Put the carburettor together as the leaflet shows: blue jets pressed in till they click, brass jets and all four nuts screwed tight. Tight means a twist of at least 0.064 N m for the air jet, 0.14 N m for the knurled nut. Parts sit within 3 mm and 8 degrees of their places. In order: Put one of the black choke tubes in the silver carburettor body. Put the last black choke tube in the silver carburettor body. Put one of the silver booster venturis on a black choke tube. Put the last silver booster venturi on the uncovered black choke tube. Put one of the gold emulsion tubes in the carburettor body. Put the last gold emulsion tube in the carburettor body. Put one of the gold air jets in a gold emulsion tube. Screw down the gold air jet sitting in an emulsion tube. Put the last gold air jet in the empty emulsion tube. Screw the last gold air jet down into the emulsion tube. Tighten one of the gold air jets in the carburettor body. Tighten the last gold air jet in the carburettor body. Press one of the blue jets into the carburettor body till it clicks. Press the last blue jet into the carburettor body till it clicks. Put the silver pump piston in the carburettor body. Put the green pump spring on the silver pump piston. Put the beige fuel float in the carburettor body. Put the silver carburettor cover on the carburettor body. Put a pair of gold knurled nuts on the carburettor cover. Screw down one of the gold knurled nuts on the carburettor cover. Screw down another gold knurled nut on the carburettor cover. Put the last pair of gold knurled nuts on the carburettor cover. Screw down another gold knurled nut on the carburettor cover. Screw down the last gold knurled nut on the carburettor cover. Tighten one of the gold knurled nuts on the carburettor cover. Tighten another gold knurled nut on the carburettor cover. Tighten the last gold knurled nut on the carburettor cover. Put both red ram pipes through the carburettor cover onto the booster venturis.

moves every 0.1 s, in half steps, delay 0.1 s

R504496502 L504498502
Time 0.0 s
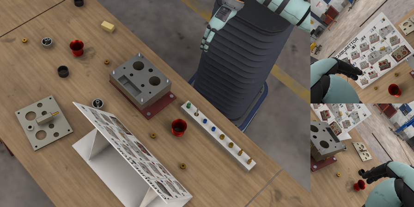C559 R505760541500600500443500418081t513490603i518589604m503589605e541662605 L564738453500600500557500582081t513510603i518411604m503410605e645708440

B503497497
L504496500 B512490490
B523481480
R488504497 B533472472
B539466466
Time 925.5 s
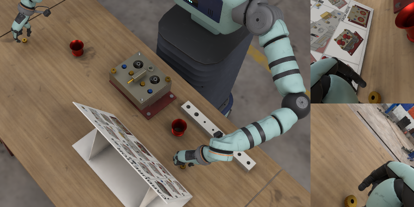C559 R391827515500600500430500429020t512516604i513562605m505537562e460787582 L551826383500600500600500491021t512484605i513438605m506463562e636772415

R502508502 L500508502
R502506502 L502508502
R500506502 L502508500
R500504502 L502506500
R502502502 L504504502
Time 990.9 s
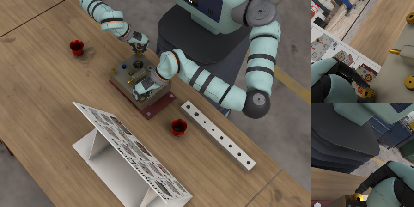C559 R509802485500600500600500506005t514527604i514552606m505537553e457784542 L513803435500600500591501542006t509473604i517448605m506462558e600763409

Lt500485497
L502498500i500512497
Lt496497500i503501500
Lt495500500i505499500
Lt496501500i504497500
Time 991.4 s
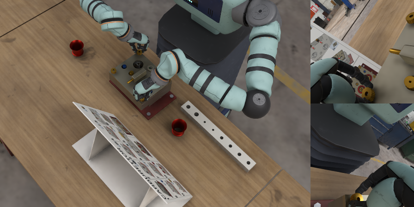C559 R509802485500600500600500506005t514527604i514552606m505537553e457784542 L513803435500600500591501542002t503471605i523450605m506462558e600763409

Lt501504500i500495500
Lt507507500i493493500
Lt512507500i488494500
Lt512505500i488496500
Lt508499499i493502499
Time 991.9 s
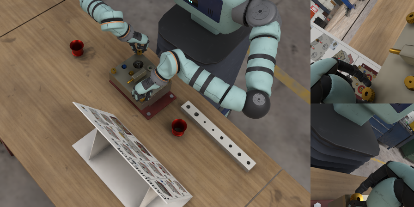C559 R509802485500600500600500506005t514527604i514552606m505537553e457784542 L513803435500600500591501542012t509477605i517443605m506462558e600763409

Lt504491498i498509498
Lt501486497i501514497
Lt498488497i502513497
Lt498489497
Lt498489497i503511497
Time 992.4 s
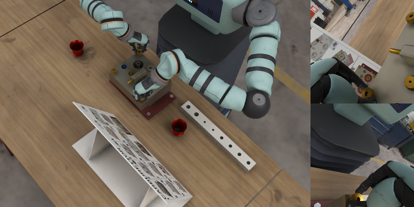C559 R509802485500600500600500506005t514527604i514552606m505537553e457784542 L513803435500600500591501542007t513474604i513447605m506462558e600763409

Lt498488497
Lt498487497i504512497
Lt498486497
Lt498486497i503513496
Lt499485497
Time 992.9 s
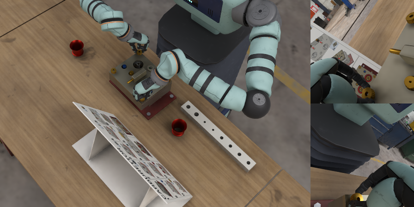C559 R509802485500600500600500506005t514527604i514552606m505537553e457784542 L513803435500600500591501542005t509473605i518448605m506462558e600763409

Li500513496
Lt497497500i503502500
Lt495500500i504500500
Lt495501500i504498500
Lt499503500i502496500
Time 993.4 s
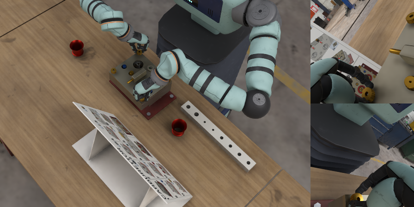C559 R509802485500600500600500506005t514527604i514552606m505537553e457784542 L513803435500600500591501542002t501471605i525450605m506462558e600763409

Lt505506500i496494500
Lt511507500i490493500
Lt513506500i487495500
Lt510501499i491499499
Rt499509498i500491497 Lt505494498i496506498
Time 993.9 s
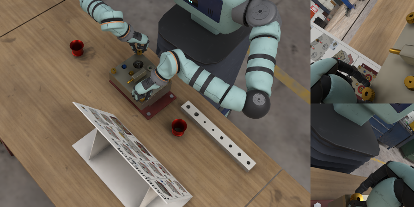C559 R509802485500600500600500506005t514527604i514552606m505537553e457784542 L513803435500600500591501542013t511478605i515442605m506462558e600763409

Lt502488497i500512497
Lt501487497i502513497
Lt498489498
Lt498489497
Lt498488497i503511497
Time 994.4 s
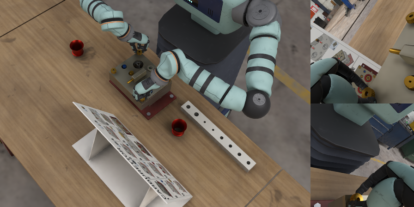C559 R509802485500600500600500506006t514526605i513551605m505537553e457784542 L513803435500600500591501542007t513474604i514447604m506462558e600763409

Lt497488497i503512497
Lt497487497i503512497
Lt498486497i503512497
Li502513496
Lt500485497i501513496
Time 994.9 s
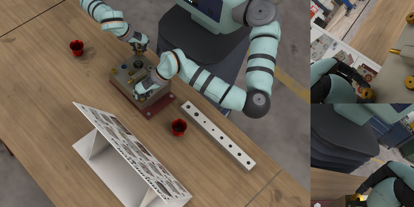C559 R509802485500600500600500506006t514526605i513551605m505537553e457784541 L513803435500600500591501542005t507472605i519449605m506462558e600763409

hold
Lt496498500i503501500
Lt495501500i505498500
Lt497502500i504497500
Lt502505500i499494500
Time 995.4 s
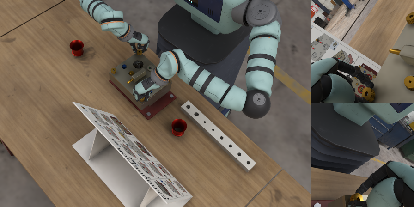C559 R509802485500600500600500506006t514526605i513551605m505537553e457784541 L513803435500600500591501542002t501471605i525450605m506462558e600763409

Lt508507500i492493500
Lt512506500i487494500
Lt512503500i489498500
Lt507497499i494504499
Lt503491498i499510498
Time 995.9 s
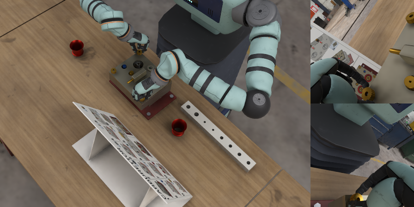C559 R509802485500600500600500506006t514526605i513551605m505537553e457784541 L513803435500600500591501542012t513477605i514443605m506462558e600763409

Lt501487497i501513497
Lt498488497i501512497
Li502511497
Li503511497
Rt498510496i501492497 Lt498488497i503512497
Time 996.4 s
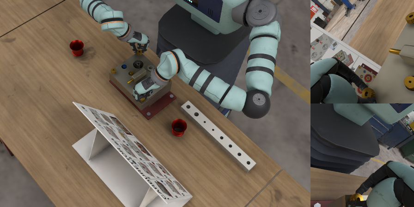C559 R509802485500600500600500506006t514526605i513551605m505537553e457784541 L513803435500600500591501542007t512474604i513447605m506462558e600763409

Li503512497
Lt498487497i503512496
hold
Lt499486497i501512496
Li500512496
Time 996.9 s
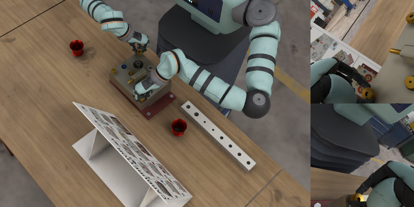C559 R509802485500600500600500506005t513526604i513552605m505537553e457784542 L513803435500600500591501542005t508473605i519448605m506462558e600763409

Lt497498500i502500500
Lt497501500i504498500
Lt497502500i503496500
Lt500503500i501496500
Lt504504500i495495500
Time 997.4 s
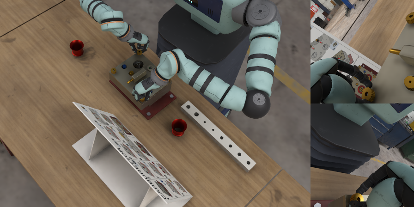C559 R509802485500600500600500506005t513526604i513551605m505537553e457784542 L513803435500600500591501542007t503474605i523446605m506462558e600763409

Lt509504500i491496500
Lt510503500i490498500
Lt507499499i494502499
Lt504493498i498508498
Lt501487497i501513497
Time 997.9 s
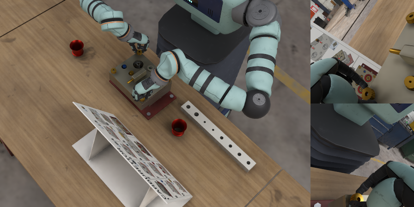C559 R509802485500600500600500506005t513526604i513552605m505537553e457784542 L513803435500600500591501542011t514477604i513443605m506462558e600763409

Lt498487497i502513497
hold
hold
hold
Lt499489497i502511497
hold
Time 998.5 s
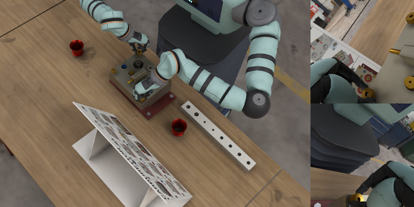C559 R509802485500600500600500506005t513526604i513552605m505537553e457784542 L513803435500600500591501542006t513473604i514447605m506462558e600763409

hold
Lt499488497i502511497
hold
Lt501489497i501510497
Lt501493498i501506498
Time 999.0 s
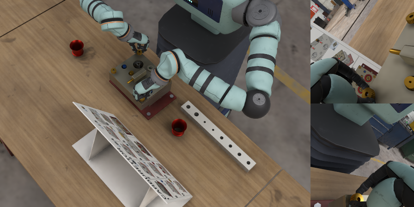C559 R509802485500600500600500506005t513526604i513551605m505537553e457784542 L513803435500600500591501542006t511473605i515447605m506462558e600763409

L502500500t499501499i501499499
Lt498505500i502495500
Lt499504500i501495500
Lt500503500i499497500
Lt502502500i498498500
Lt503501500i497499500
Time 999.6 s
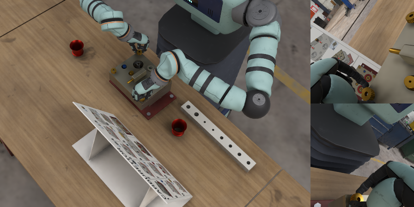C559 R509802485500600500600500506005t513526604i513552605m505537553e457784542 L513803435500600500591501542014t511478604i515442605m506462558e600763409

Lt499500500i501500500
Rt498509498 Lt499500500i499500500m500501503
Lt500501500i498501500m499501505
Lt502499500i498498500
R502496498 Lt502495500i499503500
Lt501495500m500500501
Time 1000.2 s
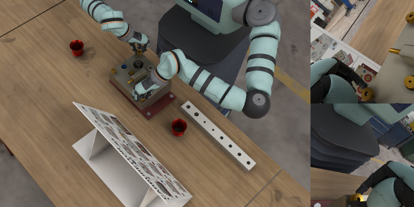C559 R509802485500600500600500506006t513526604i513551605m505537553e457784542 L513803435500600500591501542013t512477604i513442605m505463562e600763409

Lt500495500
Lt500501500i500503500
Lt500501500i500503500
hold
Lt500497499i500501499
Lt501492498i501504498m500500498
Lt500494499i500503499m500500497
hold
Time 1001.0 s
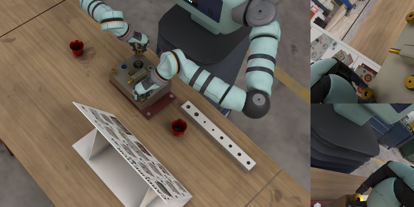C559 R509802485500600500600500506006t513526605i513552605m505537553e457784541 L513803435500600500591501542007t513474604i514446604m505463561e600763409

Li500503500m500500497
Lt501495499i500504499m500500497
Li500505499
Lt501494499m500500497
Li501505499
hold
Lt501493498m500500499
hold
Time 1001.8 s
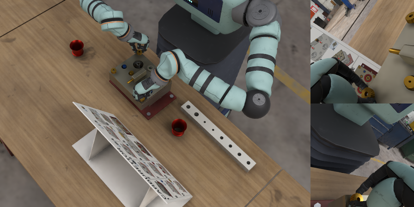C559 R509802485500600500600500506006t513526605i513552605m505537553e457784541 L513803435500600500591501542007t512474605i513446605m505463555e600763409

Li500506499m500500499
Rt497510497i502491498
Lm500499499
Lt501493498i501506498
hold
Lt501492498i501506498m500500499
hold
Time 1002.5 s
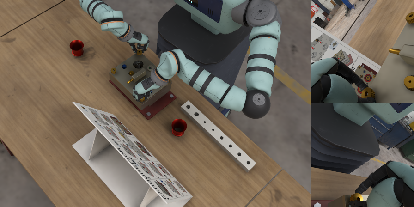C559 R509802485500600500600500505005t513526604i514551606m505537553e457784541 L513803435500600500591501542007t512474604i513446605m505462553e600763409

L504498500
Li501507498
hold
Lt501492498
Li501508498
Lm500500501
Lt500502500i500498500
Lt500505500i500495500m500500502
Lm500500502
Lt501503500m500500503
Rt499510497 Li499499500
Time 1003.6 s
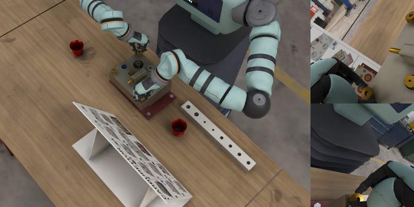C559 R509802485500600500600500505005t513526604i514551606m505537553e457784542 L513803435500600500591501542013t512477604i513442605m505462555e600763409

hold
Lt501497500i500503500m500500501
Lt501491499i501509499m500500501
Lt501486497i502514497
Lt498487497i502513497m500500501
hold
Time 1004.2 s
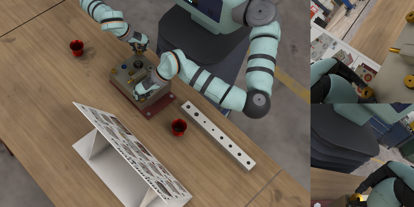C559 R509802485500600500600500506005t513526604i514551606m505537553e457784541 L513803435500600500591501542006t514473604i513446605m505463558e600763409

Lt497489497
Lt498489497i503512497m500500501
Lt497488497
Lt498487497i504513496
Lt498486497i503513496
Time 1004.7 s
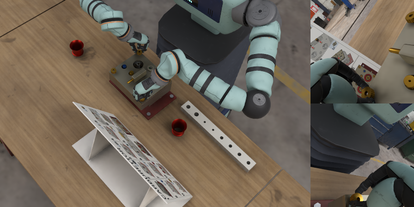C559 R509802485500600500600500506005t513526604i514551606m505537553e457784541 L513803435500600500591501542005t510473605i516447605m505463559e600763409

Li502513496
Lt500486497i500513496
Lt496497500i503503500
L502498500t495499500i504501500
Lt494501500i505499500
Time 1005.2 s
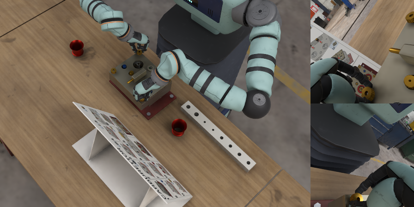C559 R509802485500600500600500506005t513526604i514551606m505537553e457784541 L513803435500600500591501542001t503470605i523449606m505463559e600763409

Lt498503500i502497500
Lt503506500i496494500
Lt510507500i490493500
Lt513506500i487495500
Lt511502499i491499499
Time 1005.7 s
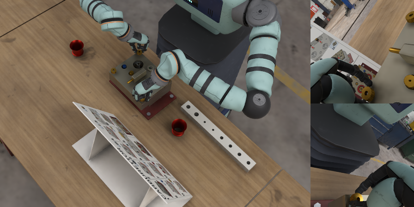C559 R509802485500600500600500506005t513526604i514551606m505537553e457784541 L513803435500600500591501542010t505475605i519443606m505463559e600763409

Rt500510497i500492497 Lt506496499i496505499
Lt502489498i500511498
Lt501487497i502513497
Lt498489497i502512497
hold
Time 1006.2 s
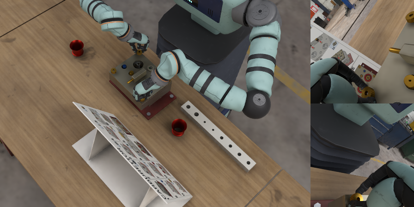C559 R509802485500600500600500506005t514526604i513552605m505537553e457784541 L513803435500600500591501542006t513473604i513446605m505463559e600763409

Lt497489497i502511497
Lt498488497i503512496
Lt497487497i503512496
Lt498487497i503512496
Lt498486497i502513496
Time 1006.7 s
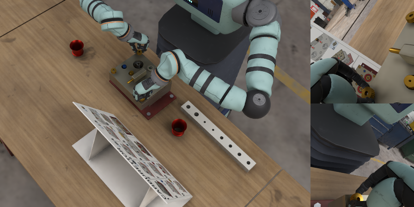C559 R509802485500600500600500506005t514526604i513552605m505537553e457784541 L513803435500600500591501542005t509472605i517447605m505463559e600763409

hold
Lt500486497i500513496
Lt500491499i500508498
L502498500t496496499i503503499
Lt492500499i504499500
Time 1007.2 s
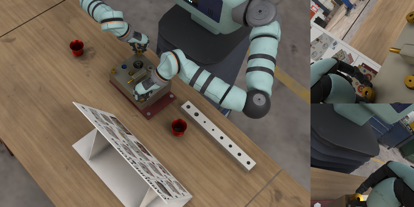C559 R509802485500600500600500506005t514526604i513552605m505537553e457784541 L513803435500600500591501542002t506471605i522449605m505463559e600763409

Lt493502499i503498500
Lt499505500i498495500
Lt507507500i493493500
Lt512506500i489494500
Lt499500500i501500500
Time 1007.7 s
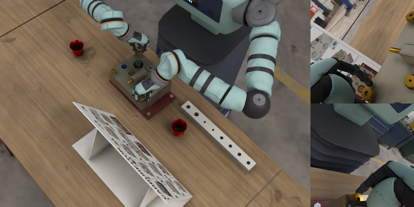C559 R509802485500600500600500506005t514526604i513552605m505537553e457784541 L513803435500600500591501542009t504475605i521444605m505463559e600763409

Lt499500500i500501500m500500501
Lt504502500i496500500m500501503
Lt508503499m500501503
R502498500
Li497500500m500500501
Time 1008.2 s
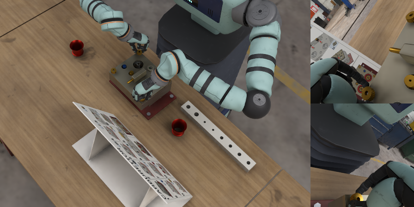C559 R509802485500600500600500506005t514526604i513552605m505537553e457784542 L513803435500600500591501542012t511478605i515443605m505464562e600763409

hold
Li499500500
Rt499507498i501494498
Rt499502500i500498500
Rt500499500i500501500
Rt500499500i500501500
Rt500498500i500502500
Rt500498500i500502500
Rt500495500i500505500m500500502
Rt499495500m500500505
